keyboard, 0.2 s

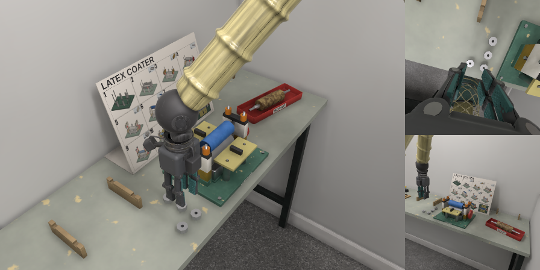R -49 644 579, 0 100 0, 61 -1 79, 35. Base. Camera 792, 0 63 77, 100 0 0

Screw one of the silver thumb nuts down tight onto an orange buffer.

> a2 f46 s6
